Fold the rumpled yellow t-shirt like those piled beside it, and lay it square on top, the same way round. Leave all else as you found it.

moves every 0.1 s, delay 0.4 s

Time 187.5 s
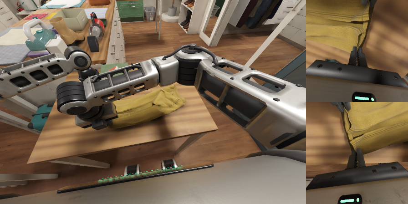C555 R453600294496599516594498535004e523542310 L442601320507599489407502465004e389544274 E492555

R483483493496499506500 L483484494498500507500
R484482493496499506500e495492499 L484483494498500506500
R485481494496500506500e495492499 L485482495498501506500
R487482495497500505500 L487482496498501506500
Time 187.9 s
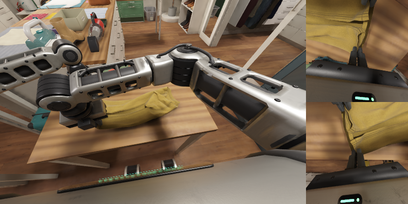C555 R445594291489599511593506536004e520541308 L435595317499599487406494465004e386540272 E492555

R489484496497499505500 L489483496498500506500e499486501
R492487497497499504500 L492487497498500504500e499483501
R495492499 L495491498499500503500
R497496500 L497495499
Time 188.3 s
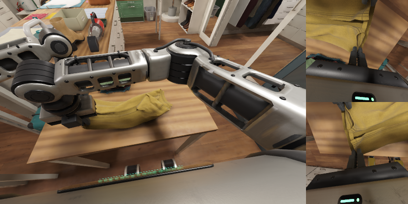C555 R438586288480598506592516536004e517538307 L428587314489598484407485466004e384536270 E492555

R499499500500500501500
hold
R501500500
hold
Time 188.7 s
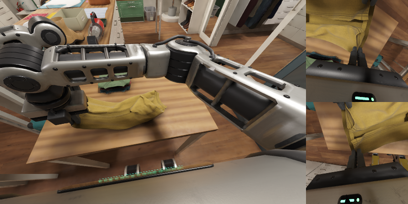C555 R435580286475597502591522536004e516537307 L424581313483597482408478467004e384530270 E492555

hold
R504499502 L504498501
R508498503 L508497503e504493506
R512496505501500499500 L513495505e506488510
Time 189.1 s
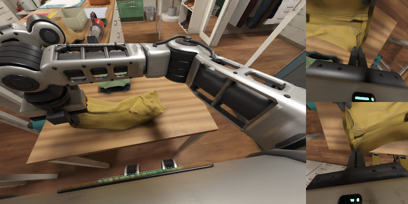C555 R434579286475597502590523536004e516537307 L424581313483597482408478467004e384530270 E492555

R516496507 L518495507e510491513
R520495509501500500500e508499505 L521495509500500499500e513491515
R523494511501501500500e522499510 L524495510e514488515
R524496511501501500500 L524496509501500499500e517491517
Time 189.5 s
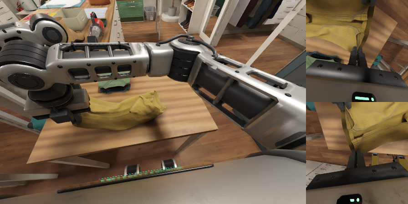C555 R437579287475597502590523536004e518537308 L426580314483597482408478467004e385529271 E492555

R525497510502500500500 L524497509
R524498509 L524499510
R524499510 L525500510
R524501510 L525500510
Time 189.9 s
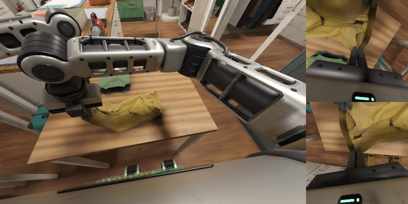C555 R446577292475597504591522536004e525536311 L436578318484597482408479467004e390525278 E492555

R524502511501500500500 L524500509
R524502511 L524502509
R524503510 L523503509
R522504508e524500502 L521503509
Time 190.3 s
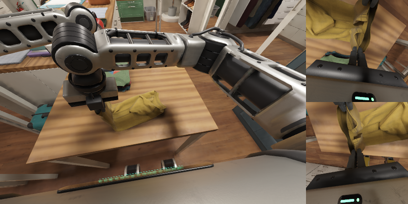C555 R456576296475597506591521536004e536536315 L446577322484597483408479466004e398523285 E492555

R519505507 L519503508
R514504505 L514503506
R510502504 L510502504
L505501502
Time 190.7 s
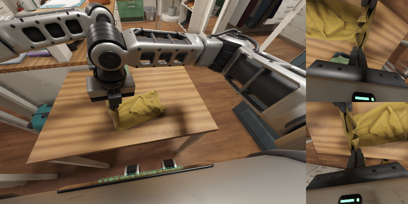C555 R467577300475597506591521537004e547538317 L456578326484597483408479467004e406524291 E492555

R501500500
R500500500501500500500
R500500500
hold
